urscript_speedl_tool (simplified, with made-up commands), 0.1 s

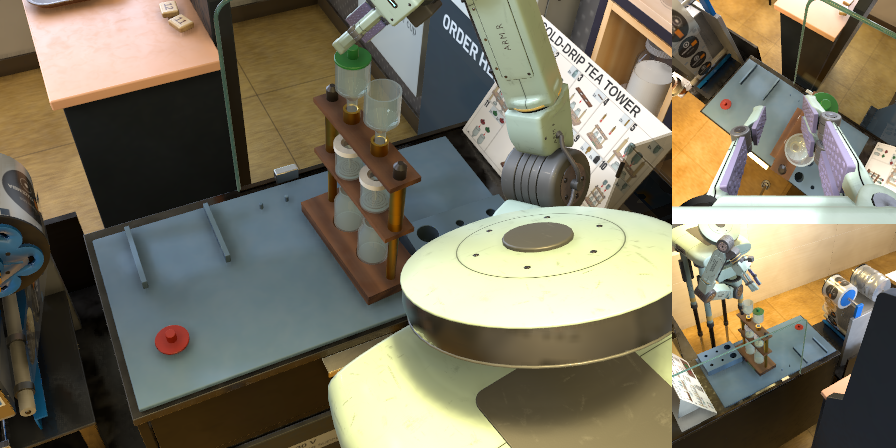R 26 590 895, -54 78 32, 52 1 86, 42. Base. Camera 1111, 0 74 67, 100 0 0

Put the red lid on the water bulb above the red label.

speedl(in_tool([0.000, 0.000, 0.000, 0.00, 0.00, 0.00]), a=5)
rq_move(166)
set_base([-0.175, 0.152, 0.00])
